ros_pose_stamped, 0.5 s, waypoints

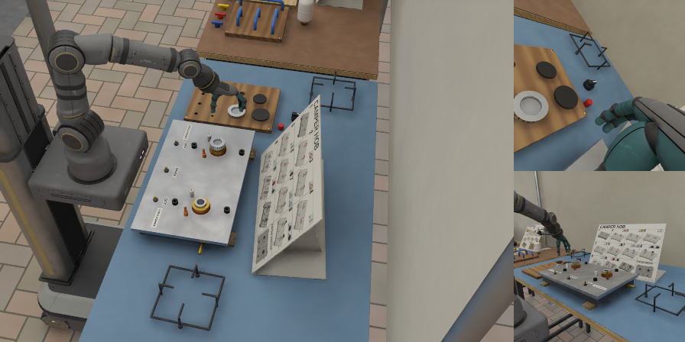R 448 178 111, 0 -1 -100, 94 35 -1, 71, tips 13 -3 104, 20 81 105, 6 81 105. Base. Camera 713 -1008 1229, -9 65 -76, 98 17 3
pose: {position: {x: 0.4484, y: 0.1778, z: 0.1112}, orientation: {x: 0.569, y: 0.822, z: -0.005, w: 0.003}}
gripper: {position: 0.0710}
thumb: {thumb_x: 0.0128, thumb_y: -0.0026, thumb_z: 0.1045}
index: {index_x: 0.0203, index_y: 0.0810, index_z: 0.1055}
middle: {middle_x: 0.0055, middle_y: 0.0810, middle_z: 0.1053}
base: {forward: 0.0000, left: 0.0000, turn_left: 0.000}

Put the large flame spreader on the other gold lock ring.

pose: {position: {x: 0.4543, y: 0.2708, z: 0.0677}, orientation: {x: 0.434, y: 0.901, z: -0.001, w: 0.001}}
gripper: {position: 0.0736}
thumb: {thumb_x: 0.0128, thumb_y: -0.0036, thumb_z: 0.1045}
index: {index_x: 0.0203, index_y: 0.0821, index_z: 0.1055}
middle: {middle_x: 0.0055, middle_y: 0.0814, middle_z: 0.1053}
